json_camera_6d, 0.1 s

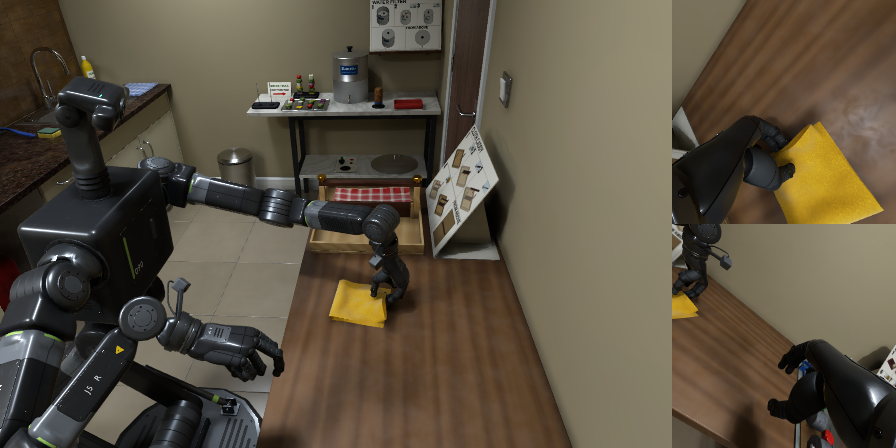R -135 261 815, 38 78 49, 92 -31 -21, 47, tips 15 15 125, 24 78 126, 7 78 126, -10 40 66, -21 39 59. L 112 185 1183, -42 66 62, -88 -46 -10, 14, tips 15 -33 124, 24 -62 125, 6 -62 125, -10 -41 62, -21 -39 57. Base. Camera 833, -4 -84 -54
{"right": {"position": [-0.135, 0.261, 0.815], "rotation": [0.013, -0.538, 0.843, 0.925, -0.314, -0.215], "gripper": 0.047, "thumb": [0.015, 0.015, 0.125], "index": [0.024, 0.078, 0.126], "middle": [0.007, 0.078, 0.126], "ring": [-0.010, 0.040, 0.066], "little": [-0.021, 0.039, 0.059]}, "left": {"position": [0.112, 0.185, 1.183], "rotation": [-0.223, 0.588, -0.778, -0.882, -0.462, -0.096], "gripper": 0.014, "thumb": [0.015, -0.033, 0.124], "index": [0.024, -0.062, 0.125], "middle": [0.006, -0.062, 0.125], "ring": [-0.010, -0.041, 0.062], "little": [-0.021, -0.039, 0.057]}, "base": [0.000, 0.000, 0.000]}

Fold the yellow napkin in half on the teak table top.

{"right": {"position": [-0.135, 0.261, 0.814], "rotation": [0.013, -0.537, 0.843, 0.925, -0.314, -0.215], "gripper": 0.047, "thumb": [0.015, 0.015, 0.125], "index": [0.024, 0.078, 0.126], "middle": [0.007, 0.078, 0.125], "ring": [-0.010, 0.041, 0.066], "little": [-0.021, 0.039, 0.059]}, "left": {"position": [0.123, 0.183, 1.178], "rotation": [-0.217, 0.588, -0.779, -0.917, -0.396, -0.043], "gripper": 0.021, "thumb": [0.015, -0.029, 0.124], "index": [0.024, -0.064, 0.125], "middle": [0.006, -0.064, 0.125], "ring": [-0.010, -0.040, 0.065], "little": [-0.021, -0.039, 0.059]}, "base": [0.000, 0.000, 0.000]}
